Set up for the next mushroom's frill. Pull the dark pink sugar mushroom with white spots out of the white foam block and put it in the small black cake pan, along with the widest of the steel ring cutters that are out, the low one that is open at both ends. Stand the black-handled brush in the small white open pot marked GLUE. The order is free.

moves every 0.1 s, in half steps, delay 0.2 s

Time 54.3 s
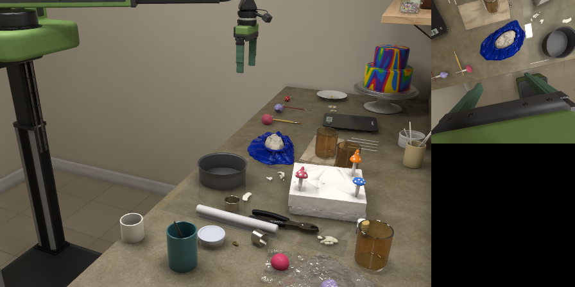C524 R533596620500600500457500409110e508529617

hold
R501500496
R504500483500504500500
R510500456500510500500
R519500425500518500500
R524500390500524500500
R527500356500532500500
R525500320498538499500
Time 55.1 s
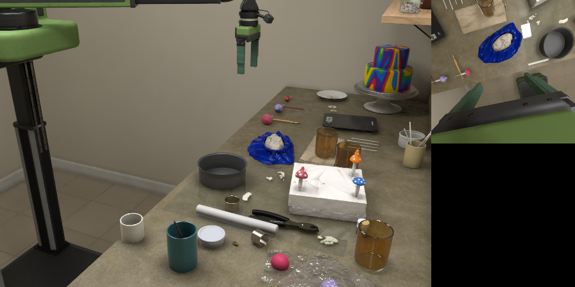C524 R535596611500600500451500413110e511529608

R520500290500546497500
R512500262500550497500
R498500238498554499500
R481500218498558499500
R461500204498562499500
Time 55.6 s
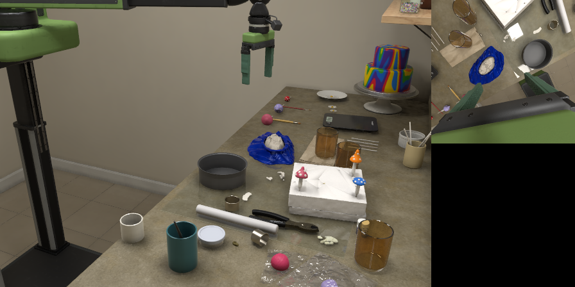C524 R540596569501600501427501432110e514529568

R442500196498564499500
R422500195498564499500
R403500202497562500500
R385500213497560500500
R373500232497558500500
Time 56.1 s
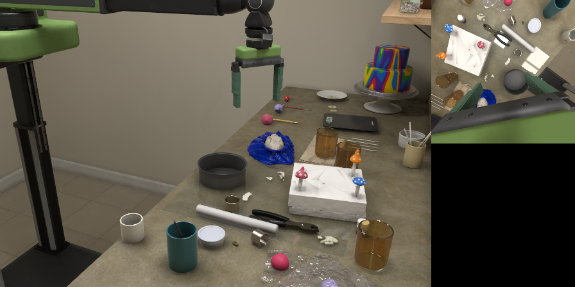C524 R529596506502600501404502471110e504529512

R367500253497556500500
R366500280496550499500
R372500310497544500500
R382500341497538500500
R401500375497530500500
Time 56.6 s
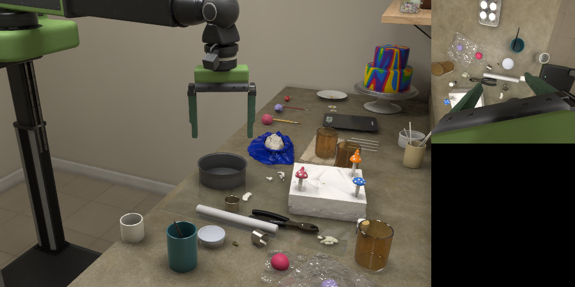C524 R502596452502600499401502512110e480529466

R424500407497522500500
R449500442497514500500
R473500470
hold
hold
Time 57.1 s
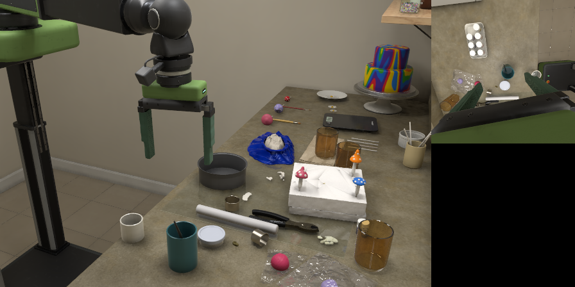C524 R484596429502600498405502531110e467529450

hold
hold
R500504500
R500514500e501514498
R500528500e501528498
R500542500e501542498
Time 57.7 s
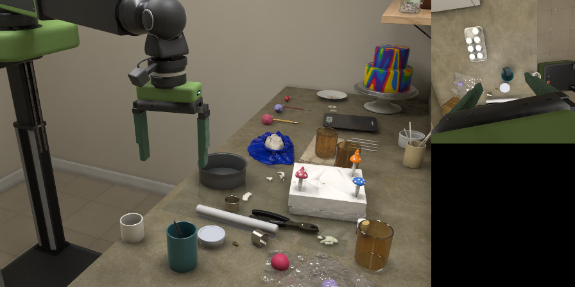C524 R483597429502600498405502531110e466529450

R500556500e501550498
R500568500e501554498
R500568500e501556498
R500570500e501556498
R500568500e501556498
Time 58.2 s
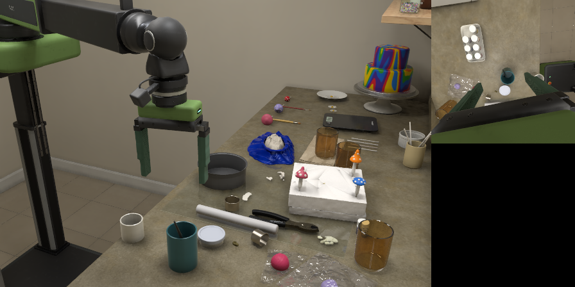C524 R483607429502600498405502531110e466540450

R500570500e501556498
R501568498e501556498
R501570498e501556498
R500568500e501556498
R500570500e500556500
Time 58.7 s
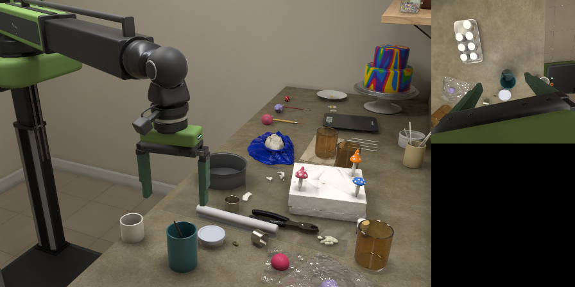C524 R483620429502600498405502531110e467552450

R500568500e500556500
R500568500e501556498
R500570500e500556500
R502568501e500556500
R502560501e500556500
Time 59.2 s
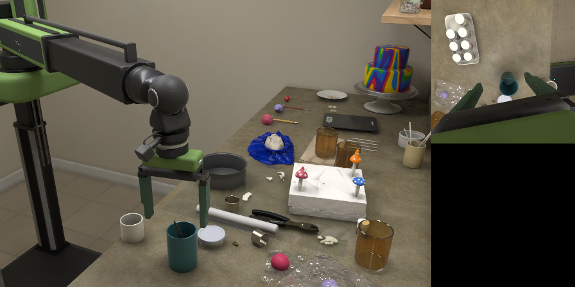C524 R483632429502600498405502531110e466565450

R500550500e500550500
R500532500e498534499
hold
hold
R500500500
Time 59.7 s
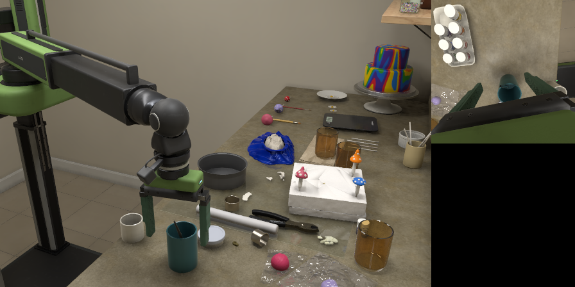C524 R483641429502600498405502531110e466574450

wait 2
R500500497500502500460
R500500497500502500460
R500500497500500500460
R501500498500500500460
R500500500500500500460
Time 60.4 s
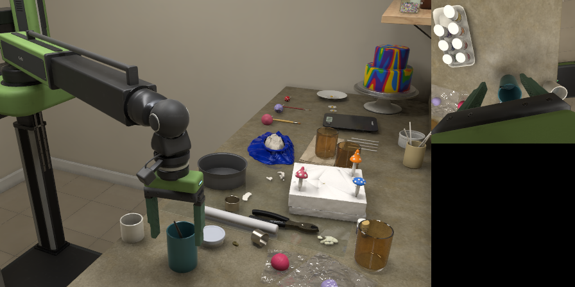C524 R483641428502600498405502532073e466574449

R500500500500500500460
R500500500500500500460
R500500500500500500470
hold
hold
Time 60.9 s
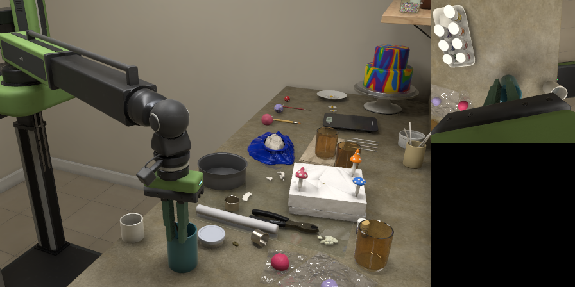C524 R483641428502600498405502532006e466574449

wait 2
R500496500
R500486500e498486499
R500468500e498468499
R500450500e498454499
R500434500e497446500
R500430500e499444502
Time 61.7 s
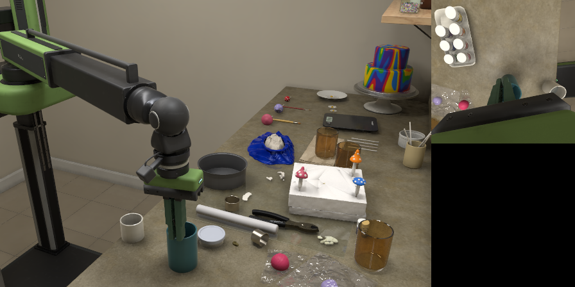C524 R483638428502600498405502532006e466570449

R500432500e499444502
R500430500e500444500
R500430500e500444500
R500432500e500444500
R500442500e500444500
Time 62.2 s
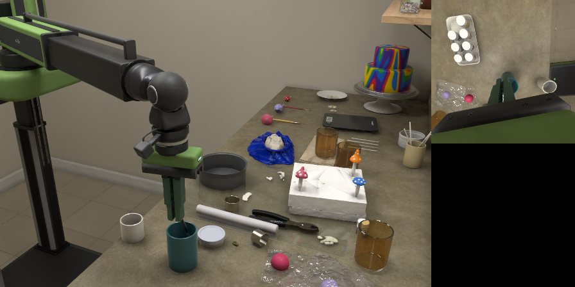C524 R483626428502600497405503532006e466557450

R500458500e500458500
hold
hold
hold
hold
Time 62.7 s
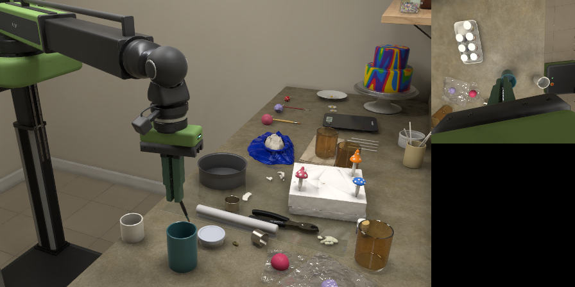C524 R483617428502600498405502532006e466549449

R493500502501502498500
R475500511501506498500
R451500524504514498500
R424498538507522498500
R401498550508528496500
R386498561511534496500
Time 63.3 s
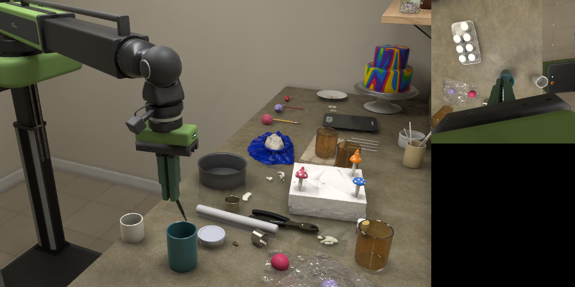C524 R478617431503600499407503536006e459549452

R378500570511536496500
R379500576513538497500
R387498575513536497500
R404498568511532499500
R423498555508526499500
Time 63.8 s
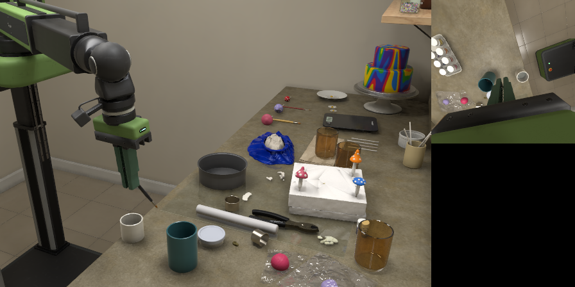C524 R454616445507600505419503559006e433549464

R448498540506518500500
R471500522
R488500508503504500500
hold
R500500500
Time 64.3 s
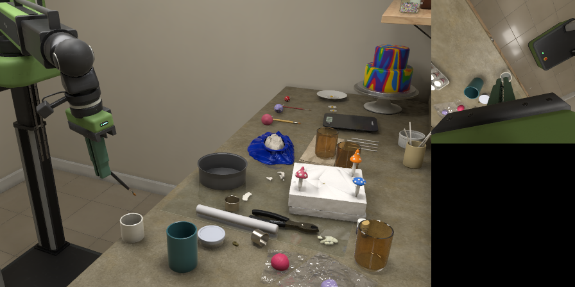C524 R441616454509599508429500571006e422549470

hold
hold
R500502500
R500510500e500510500
R500524500e500524500
R500540500e502540501
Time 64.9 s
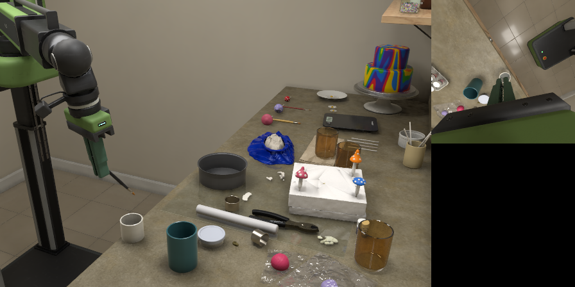C524 R441616455509599509429500571006e422550470

R500558500e503550503
R500568500e503556503
R500572500e503556503
R500570500e503556503
R500568500e502556501
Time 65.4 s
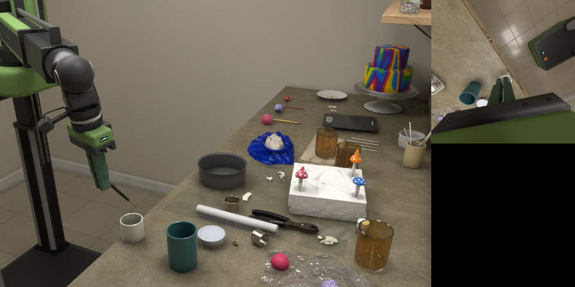C524 R441627455508599508429500571006e422560470

R500568500e500556500
R500570500e500556500
R500564500e500556500
R501554498e500554497
hold
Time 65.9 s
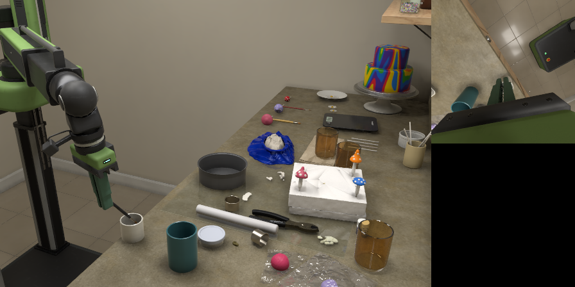C524 R441639455508599508429500571006e422572470

R500516500
hold
hold
hold
R500500500500500500540
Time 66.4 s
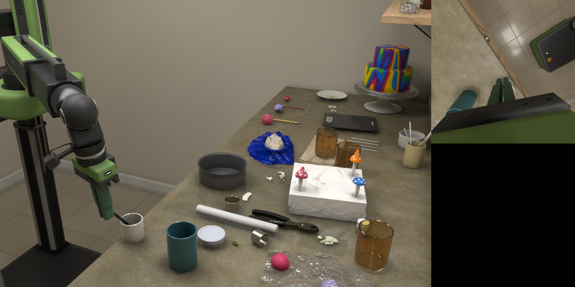C524 R441644455509599509429500571006e422577470

R500500500500500500540
R500500500500500500540
R501500498500500500534
hold
hold
